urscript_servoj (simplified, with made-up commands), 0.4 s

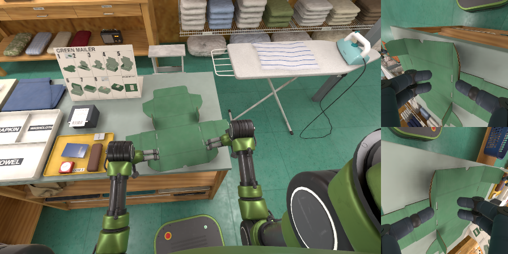R joints 8 -9 117 -4 -94 -98, 445 -193 77, 19 57 -80, -14 82 55, 37, tips 0 -25 125, 12 29 131, -12 29 131. L joints -10 -9 117 -8 -95 -81, 445 97 77, 19 -57 -80, 14 82 -55, 38, tips 0 26 126, 12 -29 130, -12 -29 130. Torso joints 719. Base. Camera 97 -13 851, 52 -11 -85, -20 -98 0
right: servoj([0.1325, -0.1572, 2.0414, -0.0620, -1.6370, -1.7104])
right: rq_move(181)
right: set_thumb([0.000, -0.025, 0.125])
right: set_index([0.012, 0.029, 0.131])
right: set_middle([-0.012, 0.029, 0.131])
left: servoj([-0.1742, -0.1538, 2.0378, -0.1320, -1.6629, -1.4130])
left: rq_move(179)
left: set_thumb([0.000, 0.026, 0.126])
left: set_index([0.012, -0.029, 0.130])
left: set_middle([-0.012, -0.029, 0.130])
set_torso([0.719])
set_base([0.000, 0.000, 0.0000])

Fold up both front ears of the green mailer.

right: servoj([-0.0233, -0.1718, 2.0233, -0.0589, -1.6255, -1.5534])
right: rq_move(182)
right: set_thumb([0.000, -0.025, 0.130])
right: set_index([0.012, 0.029, 0.130])
right: set_middle([-0.012, 0.029, 0.130])
left: servoj([-0.3229, -0.1247, 1.9768, -0.1255, -1.6507, -1.2658])
left: rq_move(183)
left: set_thumb([0.000, 0.025, 0.129])
set_torso([0.717])
set_base([0.000, 0.000, -0.0002])
